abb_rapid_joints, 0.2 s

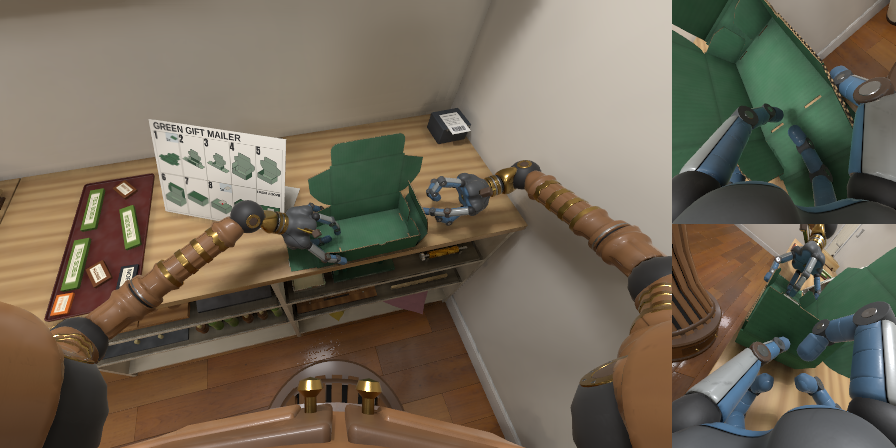R joints 63 61 -100 70 135 -83 -6, 622 -260 102, -20 92 -34, 97 15 -17, 16, tips 0 -1 179, 35 0 133, 0 34 132, -34 0 132. L joints 74 42 -111 113 66 -51 54, 567 21 39, 22 -73 -65, -95 -30 2, 156, tips 0 93 182, 14 0 179, -1 -82 178, -22 0 174. Torso joints 442. Base. Head 1 57. Camera 104 0 823, 54 1 -84, 2 -100 0
T_ROB_R: MoveAbsJ [63.4,60.6,-99.5,69.8,135.3,-83.4,-6.3], vmax, fine, tool0;
T_ROB_R: g_MoveTo 16.0;
T_ROB_R: Set_thumb [0.0,-1.2,178.8];
T_ROB_R: Set_index [34.7,-0.1,132.5];
T_ROB_R: Set_middle [-0.2,34.4,131.9];
T_ROB_R: Set_ring [-34.0,0.2,131.6];
T_ROB_L: MoveAbsJ [74.3,41.6,-110.5,112.6,65.7,-51.2,54.4], vmax, fine, tool0;
T_ROB_L: g_MoveTo 155.9;
T_ROB_L: Set_thumb [0.0,93.0,181.8];
T_ROB_L: Set_index [14.5,-0.2,179.1];
T_ROB_L: Set_middle [-0.9,-82.4,178.0];
T_ROB_L: Set_ring [-22.4,0.1,174.0];
Set_torso [442.5];
Set_base [0.0,0.0,0.0];
Set_head [1.2,57.3];

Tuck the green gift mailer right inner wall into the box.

T_ROB_R: MoveAbsJ [64.3,59.8,-99.5,71.4,135.0,-82.4,-6.2], vmax, fine, tool0;
T_ROB_R: g_MoveTo 16.6;
T_ROB_R: Set_thumb [0.0,-0.9,179.0];
T_ROB_R: Set_index [34.7,-0.7,132.4];
T_ROB_R: Set_middle [-0.1,34.2,131.9];
T_ROB_R: Set_ring [-33.9,0.2,131.6];
T_ROB_L: MoveAbsJ [74.5,41.4,-111.0,111.9,66.6,-50.4,52.8], vmax, fine, tool0;
T_ROB_L: g_MoveTo 141.3;
T_ROB_L: Set_thumb [0.0,89.7,182.5];
T_ROB_L: Set_index [14.4,-0.3,179.1];
T_ROB_L: Set_middle [1.0,-76.8,178.1];
T_ROB_L: Set_ring [-37.2,-1.2,179.5];
